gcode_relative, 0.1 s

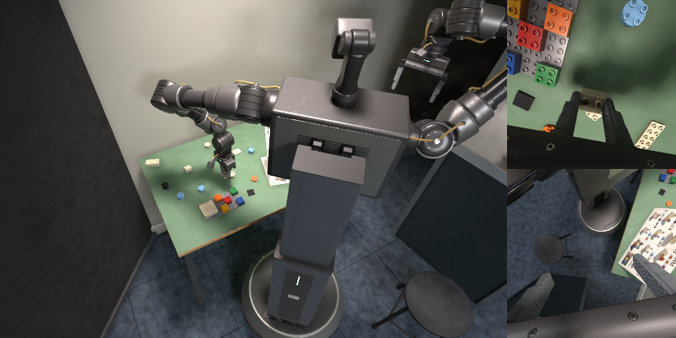R 266 -216 1377, -21 6 -98, 30 95 0, 110. L 219 426 812, 0 0 -100, 61 79 0, 30. Base. Camera -725 38 2022, 63 17 -76, 27 -96 1

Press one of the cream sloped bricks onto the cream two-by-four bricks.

T2 G91 G1 X-23.6 Y1.0 Z0.3 A0.1 B0.1 C-0.9 S0.0
